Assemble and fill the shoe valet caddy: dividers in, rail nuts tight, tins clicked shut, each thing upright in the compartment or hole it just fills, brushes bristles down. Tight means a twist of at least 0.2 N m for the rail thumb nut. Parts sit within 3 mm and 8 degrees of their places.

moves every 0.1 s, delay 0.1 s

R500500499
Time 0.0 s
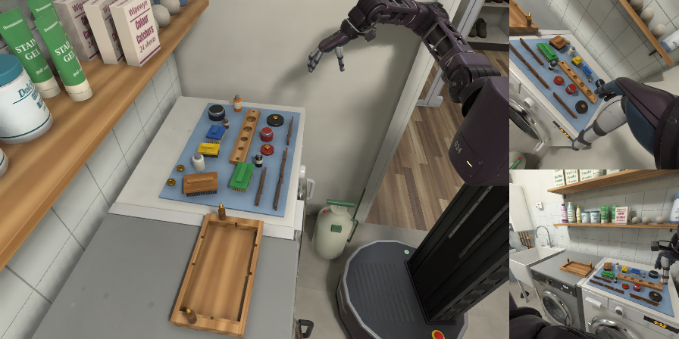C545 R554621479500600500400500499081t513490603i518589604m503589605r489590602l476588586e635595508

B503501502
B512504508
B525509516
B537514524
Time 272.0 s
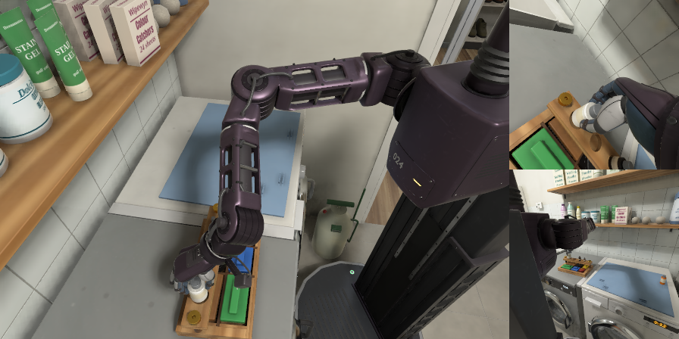C545 R468651315499600501402499482030t514517605i518560606m504560606r492534556l483533550e497583383

hold
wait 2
R502505500
R502510500
R501512500
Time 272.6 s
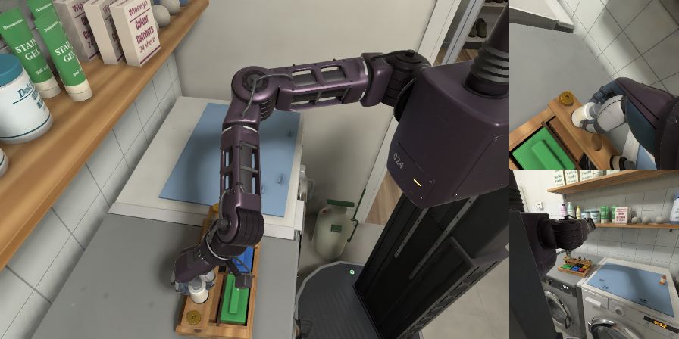C545 R468653316499600501402499482030t514517605i518560606m504560606r492534556l483533550e497584383

R501508500
R502505500
hold
hold
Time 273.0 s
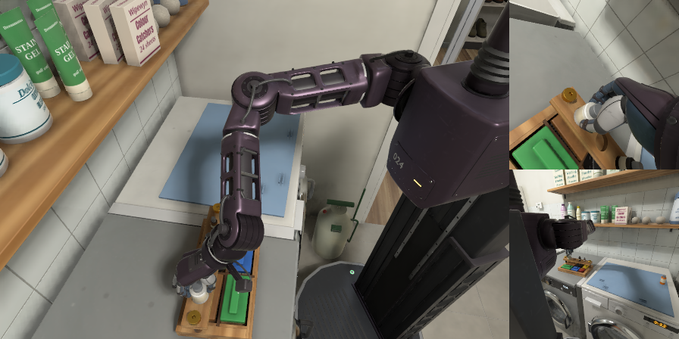C545 R468656316499600501402499482030t514517605i518560606m504560606r492534556l483533550e497586382

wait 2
R501499499t499501500i500500499m499500500
R500499499t501500500i500500501m500499500
Rt500498500i500502500m500502500
R501497500500501500500t500496500i500504500m500504500
R502489506t499491499i500510499m500511499
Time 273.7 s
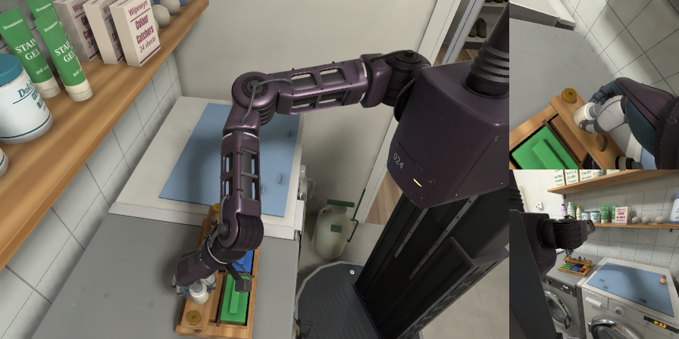C545 R468656316499600501402499482033t515515605i518561606m504561606r492534556l483533550e497586382

R502483515500501500500t499493499i501508499m501508499
R503487533500502500500t499496499
R502494549500504500500t499500500i502501500e497489542
R502500556501505500500m501500500e499491546
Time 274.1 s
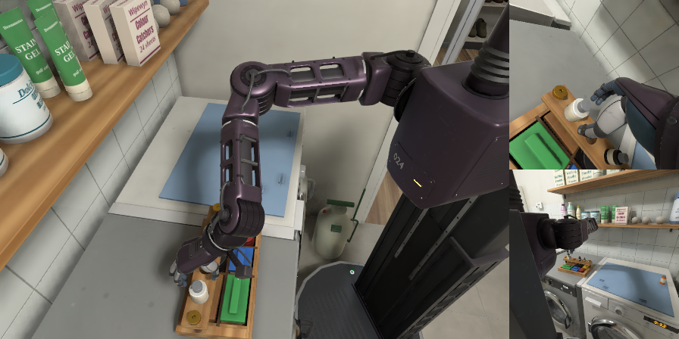C545 R468652320499600501401499483049t514508605i518569605m504570605r492534556l483533550e496583389

R501501556501504500500e503494548
R502501557500504500500e506496550
R502500558500504500500
R502500558500505500500
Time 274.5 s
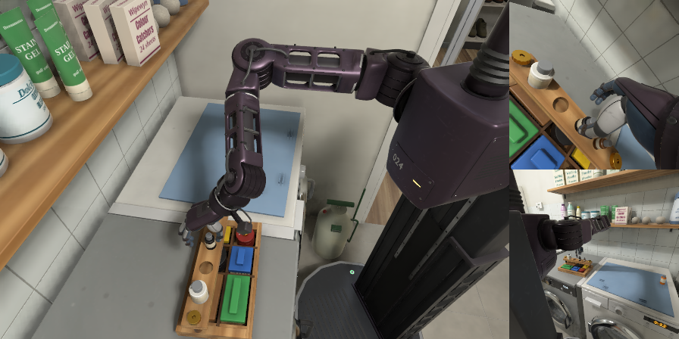C545 R469652343499600501401499489049t513509605i520570605m505570605r492534556l483533550e497580410

R504504557501505499500
R504504557501505499500e520499547
R505503557501504500500
R505503557500504500500
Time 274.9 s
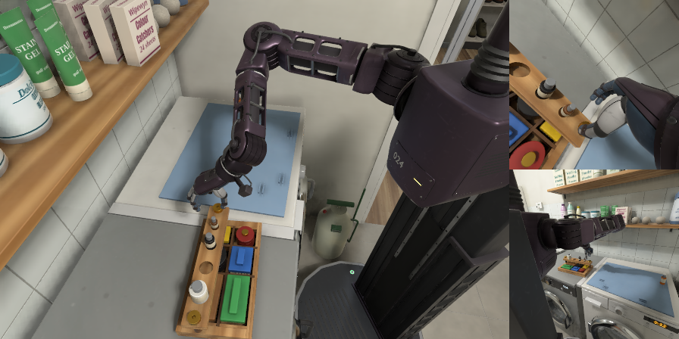C545 R470652367499600501400499496049t513509605i520570605m505570605r492534556l483533550e504580431

R506502556500504500500
R505501555500505500500e538510546
R505499554500505500500e541509542
R505500556501505500500e542506538
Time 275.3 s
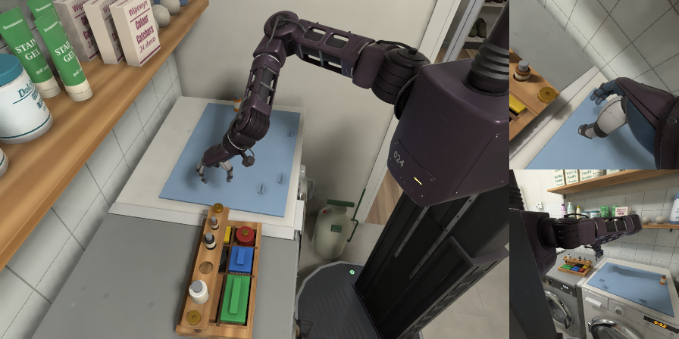C545 R472654394499600500400499503049t513509605i520570605m505570605r492534556l483533550e518582450

R504501556500504500500e543504532
R505504556500504499500e544507527
R506504556500504500500
R505504556501505500500
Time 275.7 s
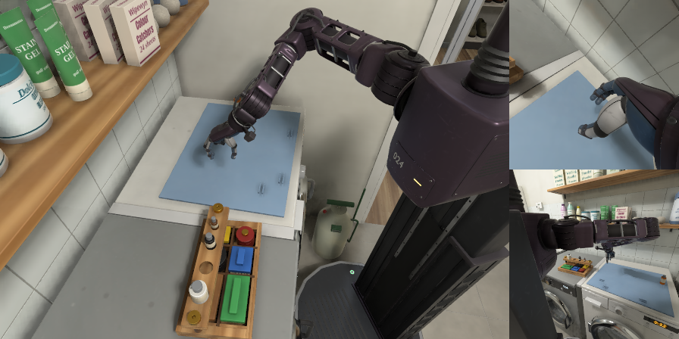C545 R474654417500600500400500509049t513509605i520570605m505570605r492534556l483533550e536585464

R504504557501505500500
R504503555500504500500
R505501556500504500500
R504500556500505500500
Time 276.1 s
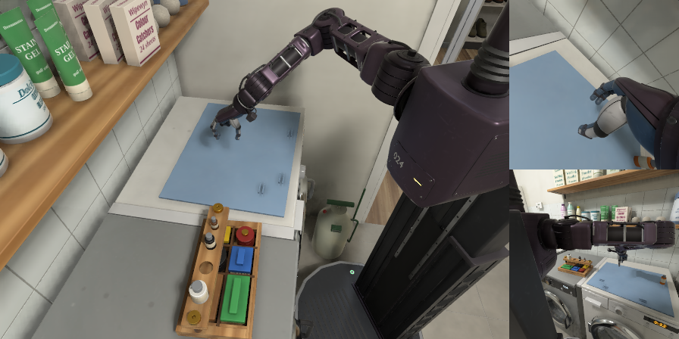C545 R475656438500600501401500515049t513509605i520570605m505570605r492534556l483533550e552587471

R503500556500505500500
R502500557501505500500
R502500557501504500500e511503501
R502500555501504500500e506503501
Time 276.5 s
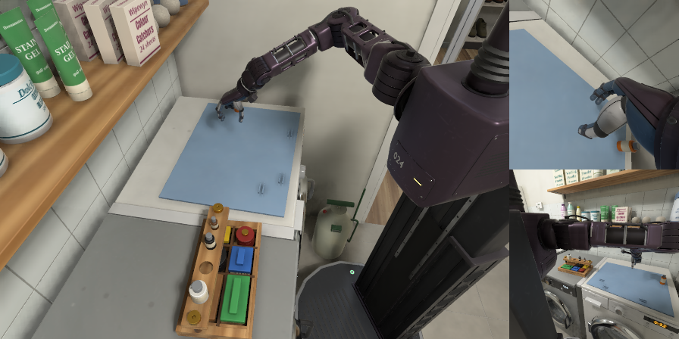C545 R477656465500600500402500522049t513509605i520570605m505570605r492534556l483533550e560587473

R503500555500505501500
R502500556501505500500
R500498555501504500500
R501500553501504500500
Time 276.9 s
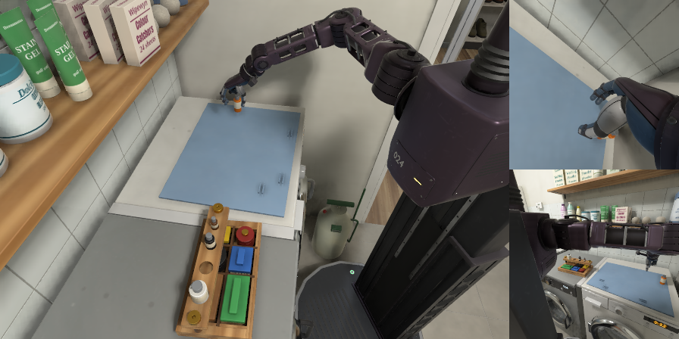C545 R478657488500600500404500528049t513509605i520570605m505570605r492534556l483533550e561587473

R504502548500504500500
R504505537
R501506524501502500500
R500506511
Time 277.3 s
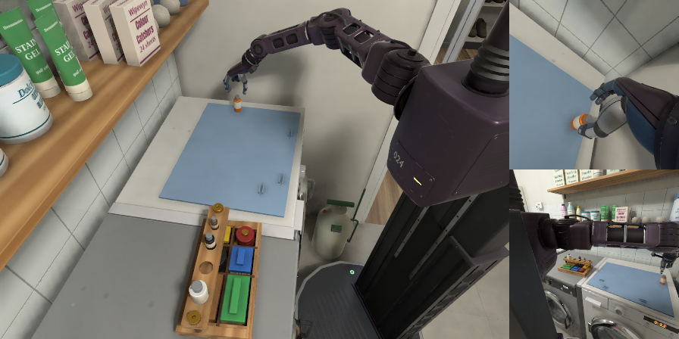C545 R480658508500600499405501533049t513509605i520570605m505570605r492534556l483533550e554587471

R500505503
R501503499
hold
hold
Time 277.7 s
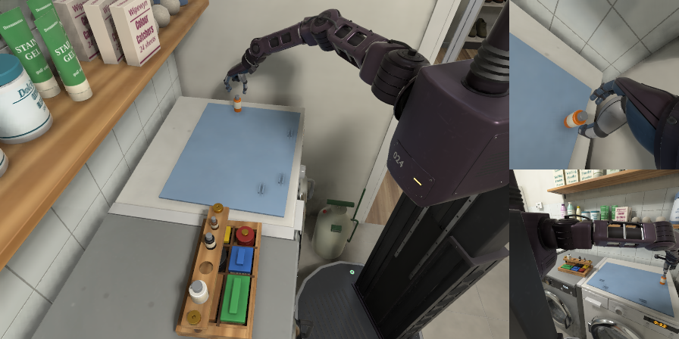C545 R479660512500600500406500534049t513509605i520570605m505570605r492534556l483533550e549588470

hold
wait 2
R500498496
R500498495
hold
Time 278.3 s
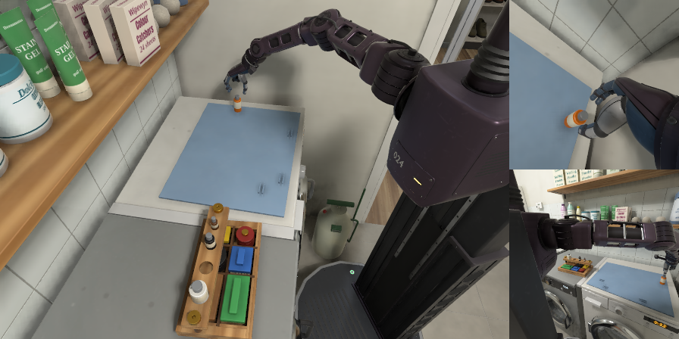C545 R479661512501600500406500534049t513509605i520570605m505570605r492534556l483533550e549588470

hold
R501510498500500501500t500502500i500498500m500498500
R500520499t500504500
R500520500t500513499i500493500m500494499r500500498l500500499
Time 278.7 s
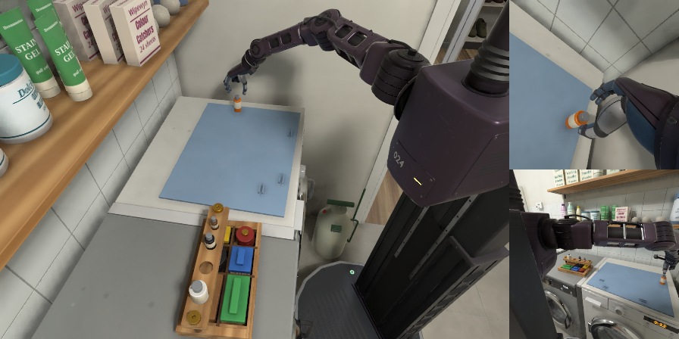C545 R479662511500600500406500533048t513509605i520569605m505570605r492534556l483533550e548588469

R499515499t500505500i500497500m500497500r500500499l499500500
R500511498t500497500i500501500m500501500r500500501l500500501
R502509498i500503500r500500501l500500501
R502507499m500502500
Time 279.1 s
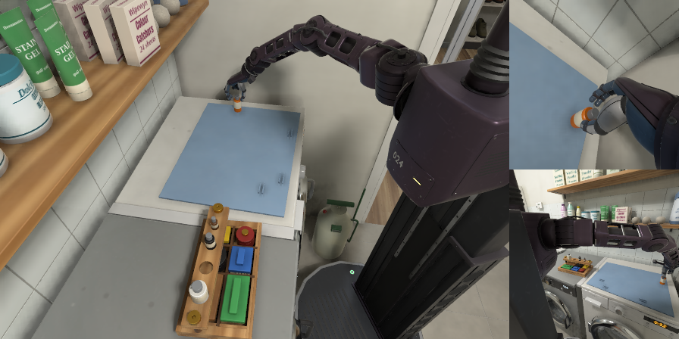C545 R479669512500600500406500534036t513517604i520565605m505565605r492534554l482533549e542591467

hold
R501501498
hold
hold
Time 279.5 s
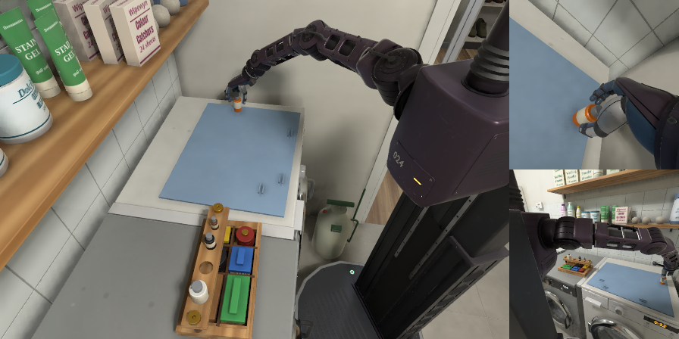C545 R479672512500600500406500534044t513511605i520568605m505568605r492534556l482533550e542593466

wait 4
R500498499
hold
hold
hold
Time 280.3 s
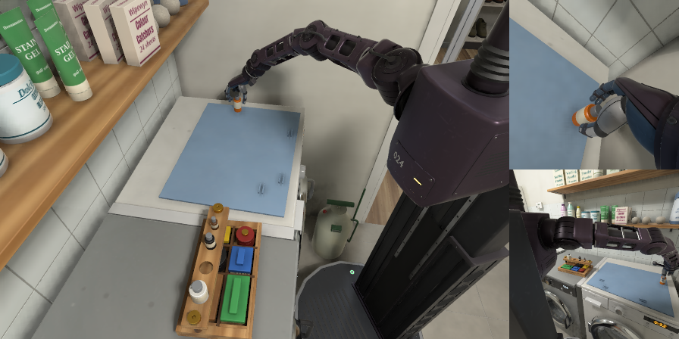C545 R479672512499600500406500534044t513511605i520568605m505568605r492534556l482533550e542594466

Rt501510500i498490500m498490500
Rt501511500m498491501
Ri498491500m499491500
hold
Rt500503500m500497500
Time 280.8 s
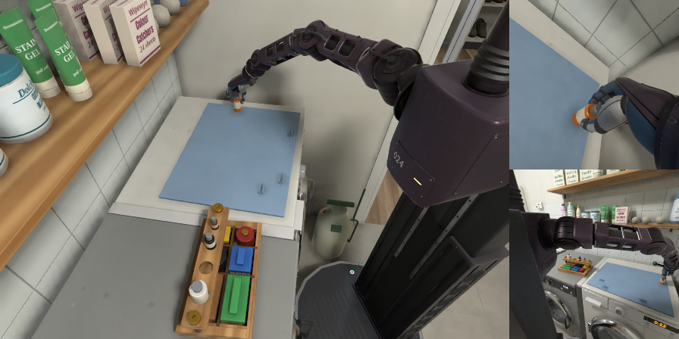C545 R479672512500600500406500534027t514520605i518558605m504559606r492534556l482533550e542594466

Rt500505499i500497499m500496499
R501499498t500507499i500496499m499494499
Rt501508498i500495499m499493498
Rt500509498
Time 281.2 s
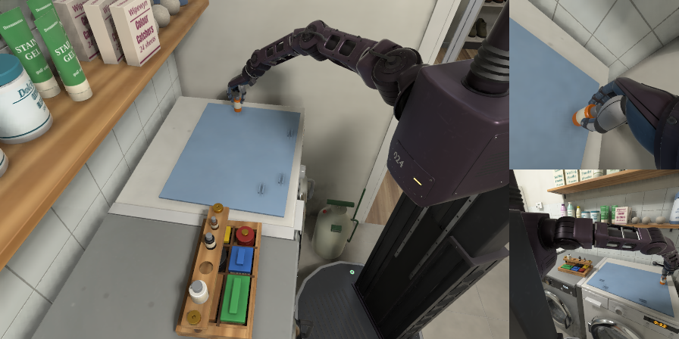C545 R479672512500600500406500534025t514520605i518557605m503557606r492534556l482533550e542594466

Rt500511497m501494497
Rt500512496m502494497
hold
R500497496
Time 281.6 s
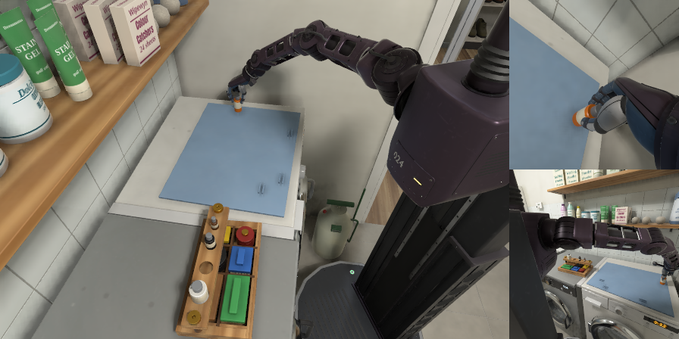C545 R479672512500600500406500534023t514521604i518556605m503557605r492534556l482533550e542594466

R500490487
R500484476500499500500
R500483465
R499486459500498500500
